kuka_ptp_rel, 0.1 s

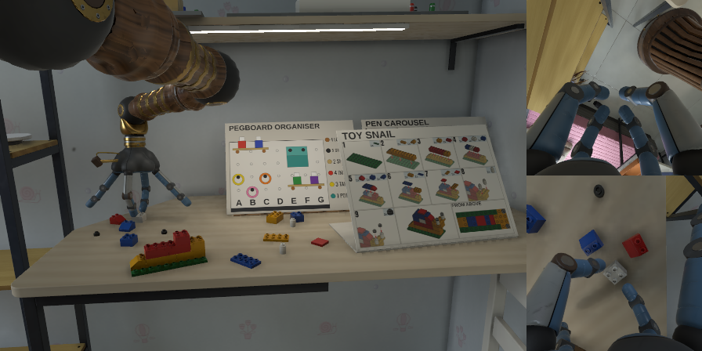R joints 8 83 -98 64 92 -85 49, 751 55 38, -13 -2 -99, 99 12 -13, 47, tips 0 -33 179, 144 0 160, 0 33 179, -146 0 158. L joints 95 91 -69 140 -73 102 -44, 387 428 295, 0 0 -100, 0 -100 0, 30, tips 0 25 178, 25 0 178, 0 -25 178, -25 0 178. Torso joints 379. Camera -227 -487 374, 96 17 -23, 17 -99 -2

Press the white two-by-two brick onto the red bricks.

R: PTP_REL {A1 -0.11, A2 -0.22, A3 -0.17, A4 -0.38, A5 -0.07, A6 0.24, A7 -0.25}
R: GRIP(46.4)
L: GRIP(29.9)
